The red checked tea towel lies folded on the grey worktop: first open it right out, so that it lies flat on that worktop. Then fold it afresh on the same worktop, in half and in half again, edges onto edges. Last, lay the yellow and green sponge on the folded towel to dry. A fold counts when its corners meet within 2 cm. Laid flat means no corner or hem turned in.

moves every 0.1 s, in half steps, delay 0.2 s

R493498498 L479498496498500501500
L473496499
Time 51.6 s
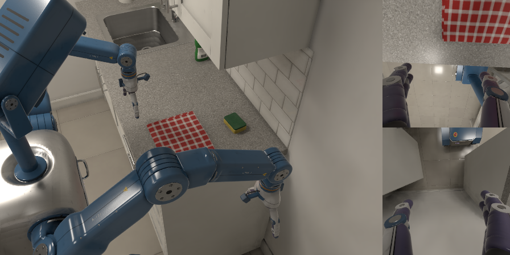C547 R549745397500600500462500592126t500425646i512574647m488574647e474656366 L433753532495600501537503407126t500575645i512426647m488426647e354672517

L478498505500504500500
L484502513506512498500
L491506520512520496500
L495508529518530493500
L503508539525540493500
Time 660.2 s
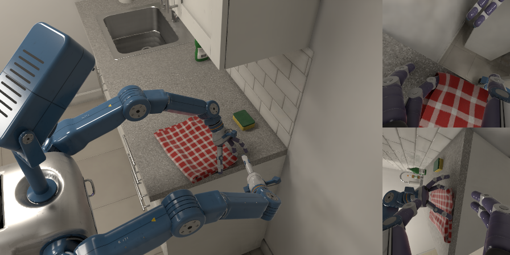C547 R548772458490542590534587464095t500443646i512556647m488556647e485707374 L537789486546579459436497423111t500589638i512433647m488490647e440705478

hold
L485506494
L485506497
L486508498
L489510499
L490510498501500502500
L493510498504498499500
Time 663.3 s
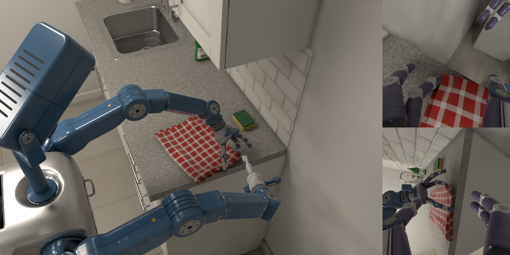C547 R548772458490542590534587464095t500443646i512556647m488556647e485707374 L541788489553578467439509421111t500589638i512433647m488491647e440703477

L478502489
L481502489
L485500491
hold
hold
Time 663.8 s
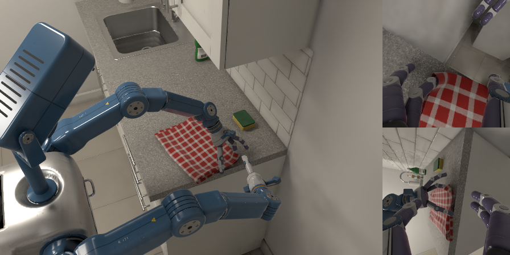C547 R548772458490542590534587464095t500443646i512556647m488556647e485707374 L538789488553578467439508421111t500589638i512433647m488491647e439700476

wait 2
L494498502
L495498507
L499498511
L500500513
L500504513498500501500
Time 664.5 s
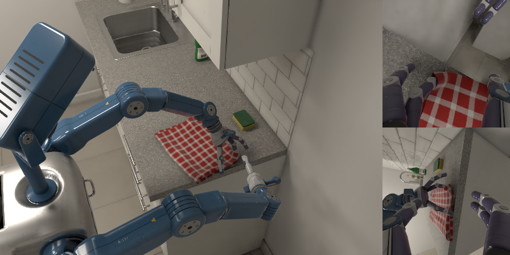C547 R548772458490542590534587464095t500443646i512556647m488556647e485707374 L538789489553578467439508421111t500589638i512433647m488491647e439701477

L500508513
L499512508497500503500
L495516504498500504500
L492518496497500505500
L485520491
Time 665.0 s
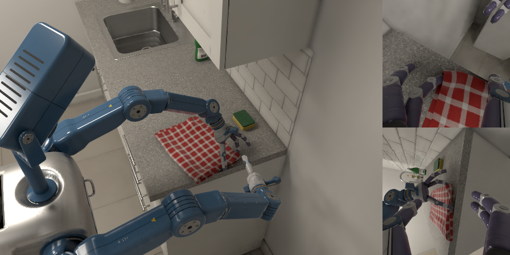C547 R548772458490542590534587464095t500443646i512556647m488556647e485707374 L542789494552578467439507421111t500589638i512433647m488491647e441709480

L480518488
hold
hold
hold
hold
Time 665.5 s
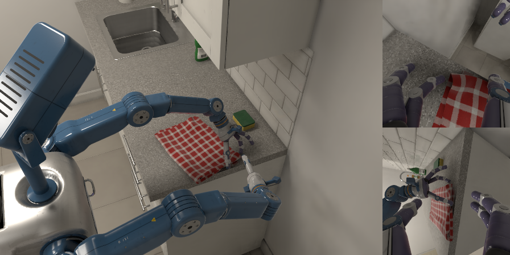C547 R548772458490542590534587464095t500443646i512556647m488556647e485707374 L545790495552578467439507421111t500589638i512433647m488491647e442714480

L471522480
L473524476
L475526469
L475524469
L472522469
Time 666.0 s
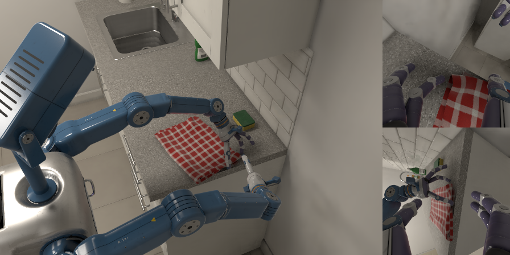C547 R548772458490542590534587464095t500443646i512556647m488556647e485707374 L546790494552578467439508421111t500589638i512433647m488491647e442714479

L466520471
L463518473
L463516476498500504500
L464516478
L465512479498500504500
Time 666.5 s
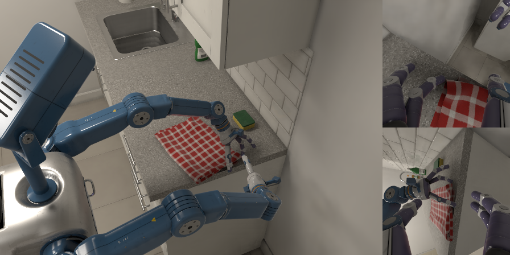C547 R548772458490542590534587464095t500443646i512556647m488556647e485707374 L546790491553578467439508421111t500589638i512433647m488491647e442711477

L466512481
L468508482498500501500
L472508484
L476506486
hold
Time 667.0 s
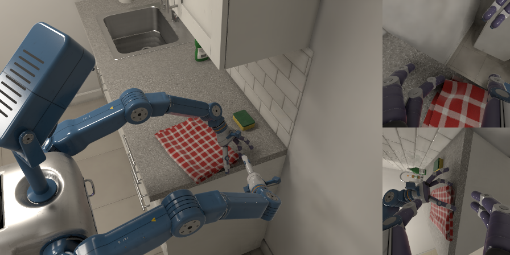C547 R548772458490542590534587464095t500443646i512556647m488556647e485707374 L543790489553578468439509421111t500589638i512433647m488491647e441705477

hold
hold
hold
L489506496
L494506499498500504500
L496502501497500505500
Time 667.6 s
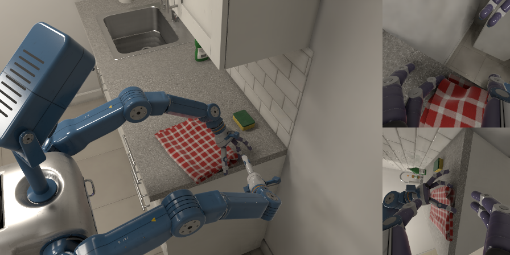C547 R548772458490542590534587464095t500443646i512556647m488556647e485707374 L542790488553578467439508421111t500589638i512433647m488491647e441706476

L492494499498498507500
L483486495499496508500
L480478491501494507500
L476480489502490509500
L472486487502488512500
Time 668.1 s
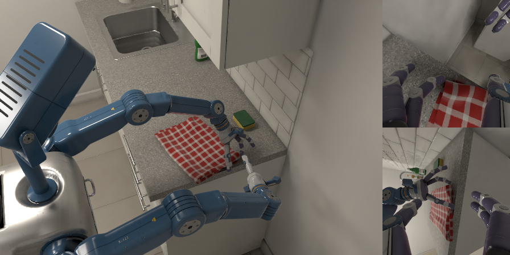C547 R548772458490542590534587464095t500443646i512556647m488556647e485707374 L546786491552580469440507420111t500589638i512433647m488491647e442707476

L473486486500486510500
L473484486502486509500
L469484484502484509500
L469482484503482507500
L470486485502484506500
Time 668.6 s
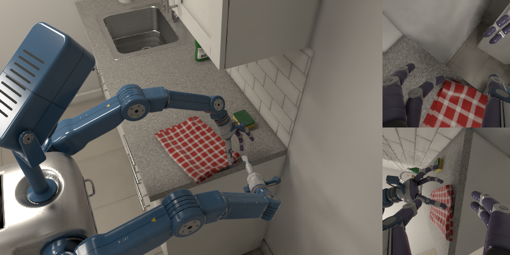C547 R548772458489542590534587464095t500443646i512556647m488556647e485707374 L544778490551583478450508414111t500589638i512433647m488491647e440697472

L476492486501488504500
hold
L491498495501498502500
hold
hold
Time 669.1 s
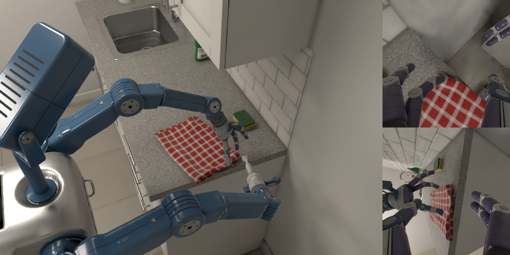C547 R548772458490542590534587464095t500443646i512556647m488556647e485707374 L540776488550585484459507409111t500589638i512433647m488491647e438690469

hold
hold
L495498497
L496498498
hold
hold
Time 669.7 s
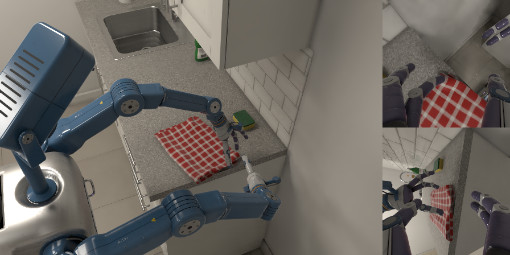C547 R548772458490542590534587464095t500443646i512556647m488556647e485707374 L540776488550586485459508409111t500589638i512433647m488491647e438691469

hold
L489494493498496501500t500479507i500512500m500475500
L482492491495492504500t500474507
L477490488493486508500i500511500
L472490484492482512500t500481501i500511500
L471490483490480513500t500483500i500511500
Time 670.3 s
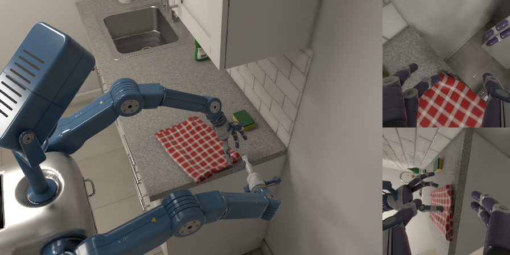C547 R548772458490542590534587464095t500443646i512556647m488556647e485707374 L539775488548586485463505407095t500569645i512443647m488472647e437689468

R483506495 L472490481490480513500t500483500i500511500
R483504501498504504500 L472492481493480513500t500486500i500511500
R482502509498506504500 L472492481493478513500t500489500i500512500
R479500519498510504500 L471494483493478513500t500491500i500510500
R480498526498514504500 L471496483493478513500t500491500i500505500
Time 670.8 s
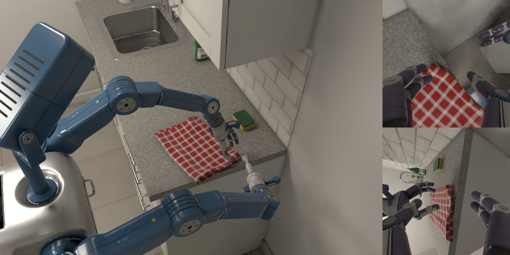C547 R548772459491542590532587463095t500443646i512556647m488556647e484707375 L533774485541590487480495402067t500546646i512457647m488466647e435684464

R480496532501514504500 L471496483493480513500t500495500i500503500
R481496531501514504500 L472496481493480513500t500499500m500501500
R481496531500512503500 L472498481494478515500t500497499i500505499m500503499
R481496531500512503500 L471498480494478515500t500498500i500501500m500500499
R480498529500510503500 L470500478496478514500m500499500
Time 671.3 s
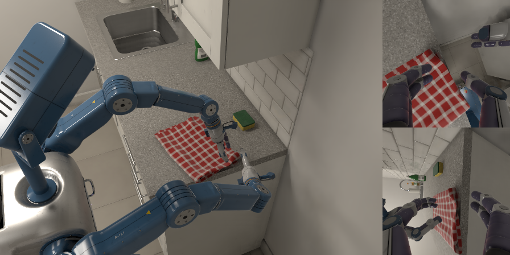C547 R545772466499543590525588459095t500443646i512556647m488556647e480703380 L526773481532594489501488401055t500537646i512465647m488466647e434681460

R481498528500508503500 L468502477496478514500
R481498528500506503500 L468504477494476515500
R481498528500506503500 L468504477496476514500
R481498528 L468508477497478515500
R481498528501502502500 L471510477497478515500
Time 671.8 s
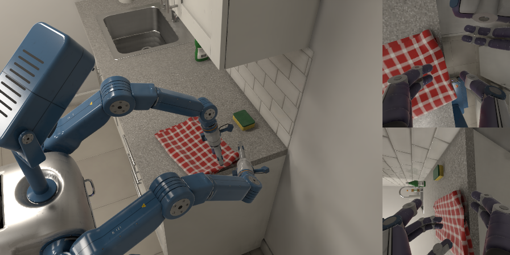C547 R543772475505544590519588456095t500443646i512556647m488556647e476703385 L519774476522597490524485404052t500535646i512466647m488466646e433679456

R480500526 L474512477499480514500
R482504525 L477514478498480514500
R482510525 L479520481499480511500
R480512524 L483526483500482510500
R481510518 L487534487501486507500
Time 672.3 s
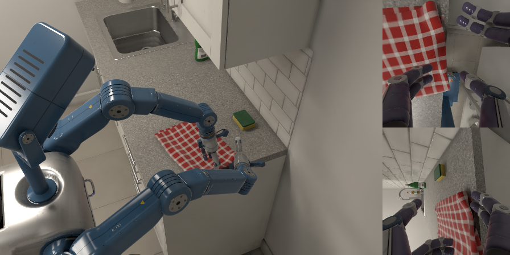C547 R542773482506544590518588456095t500443646i512556647m488556647e475707389 L513778471511599492544488411052t500535646i512466647m488466647e435680452

R483506511 L492534491501492504500
R484502503 L495520494500496503500
L495506494
hold
hold
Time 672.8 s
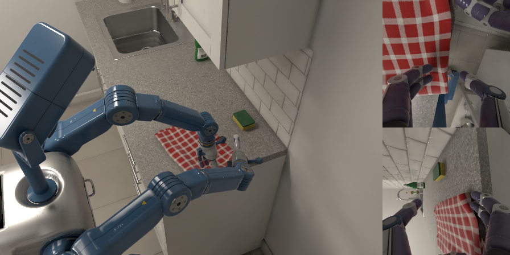C547 R541776487506544590517588456095t500443646i512556647m488556647e475711391 L512785470506600494553491415052t500535646i512466647m488466647e437683451

hold
hold
R485498497 L497500497
R483500501 L496504498
R481504502 L496508498
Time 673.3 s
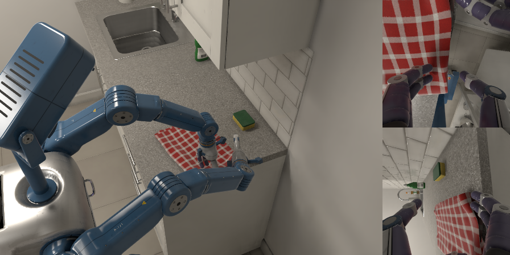C547 R541776487506544590517588456095t500443646i512556647m488556647e475711391 L511785470506600494552491415052t500535646i512466647m488466647e437683451

R481508502 L496510498
R484510500 L497510497
R485508497 L496510495
R485506494 L496508495
R482504494 L496506495
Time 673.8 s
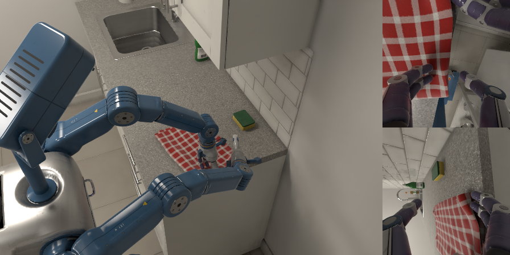C547 R540779489506544590517588456095t500443646i512556647m488556647e475714392 L512788470506600494552491415052t500535646i512466647m488466647e438685452

hold
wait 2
Lt500495500i500505500m500505500
Rm500501500
L495500497t500495500i500505500m500505500
Lt500495500i500506500m500505500
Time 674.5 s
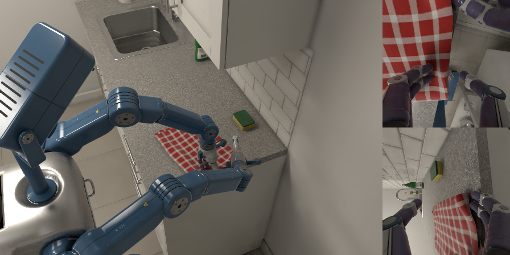C547 R540780489506544590518588456095t500443646i512556647m488555647e475715392 L512789470506600494552491415048t500533646i512468647m488467647e439685452

L496500495t500495500i500506500m500505500
Rm500502500 Lt500495500i500506500m500505500
Lt500495500i500506500m500505500
Rm500502499 Lt500495500i500506500m500505500
Lt500495500i500506500m500505500
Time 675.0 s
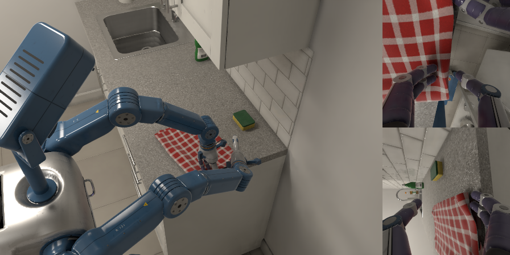C547 R540780489506544590518588456095t500443646i512556647m488555647e475715392 L512789470506600494552491415034t500526646i512476647m488474647e439685452

Lt500495500i500506500m500505500
Lt500495500i500506500m500505500
Lt500495500i500506500m500505500
Rm500502500 L495498497t500495500i500506500m500505500
Lt500495500i500506500m500505500
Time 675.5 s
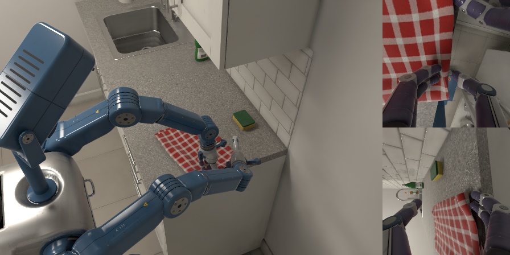C547 R540780489506544590518588456095t500443646i512556647m488555646e475715392 L512789470506600494552491415019t500518646i512484647m488481647e439685452

Lt500495500i500506500m500505500
Lt500495500i500507499m500505500
Lt500495500i500507499m500505500
Lt500495500i500507499m500505500
Lt500495500i500506500m500505500
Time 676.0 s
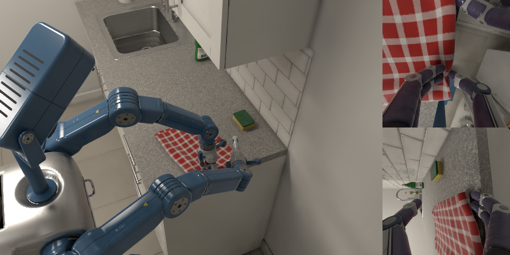C547 R540780489506544590518588456095t500443646i512556647m488555646e475715392 L512789470506600494552491415004t500511646i512492647m488488647e439685452

Lt500494500i500506500m500506500
Lt500493499i500506499m500507499
Lt500498498m500507499
Lt500498498i500505498m500508499
Rm500502501 Lt500492497i500507497m500505498
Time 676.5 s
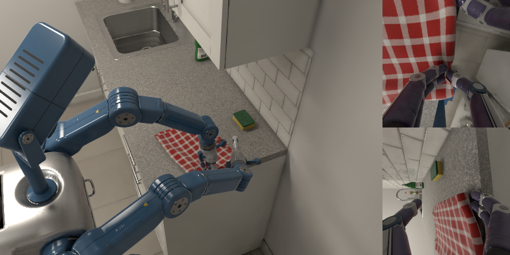C547 R540780489506544590518588456095t500443646i512556647m488555646e475715392 L512789470506600494552491415000t500509648i512495649m488492648e439685452

Lt500487495i500509496m500506496
Lt500485495i500510496m500507496
Rm500503500
R485496494
Rm500503499 Lt500487494
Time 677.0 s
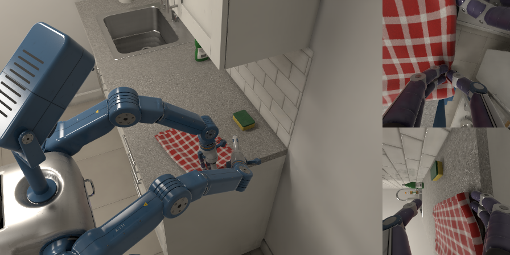C547 R540780489506544590518588456095t500443646i512556647m488555647e475715392 L512789470506600494552491415000t500509647i512495649m488492648e439685452

L495494497
L493490498
L492488496
L489490496
Rm500503499 L487492493i500510495
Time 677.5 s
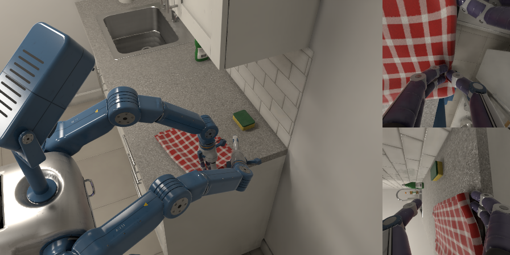C547 R540780489506544590517588456095t500443646i512556647m488556647e475715392 L511788470506600494552491415000t500508647i512495649m488494647e438684452

L487496493
L488498492
L488498492
L489496493
L492498493
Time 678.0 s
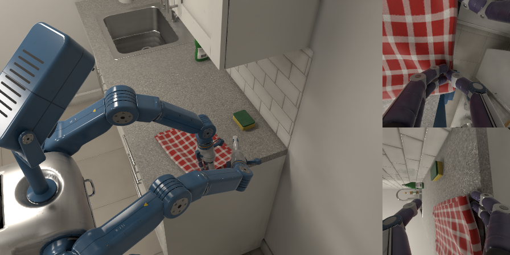C547 R540780489506544590517588456095t500443646i512556647m488556646e475715392 L509788469506600494552491415000t500508647i512495648m488495647e437682450

hold
hold
L495498497
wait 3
L495498494
L492498493
L489498493
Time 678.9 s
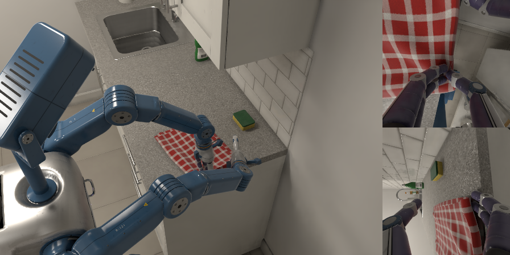C547 R540780489506544590517588456095t500443646i512556647m488556646e475715392 L508788469506600494552491415000t500508647i512495648m488495647e437682450

L489498493
L489500493
hold
L493500495
Rm500502500
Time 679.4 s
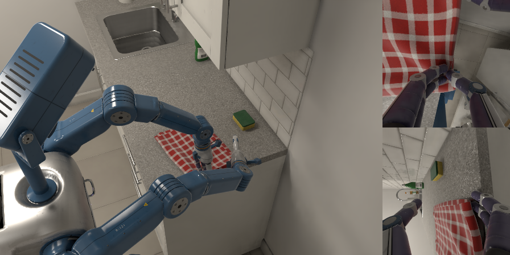C547 R540780489506544590517588456095t500443646i512556647m488556646e475715392 L507788468506600494552491415000t500508647i512495648m488495647e436681449

R483492488
R483490483
R487486474
R489486470m500499500
R489484470501500502500
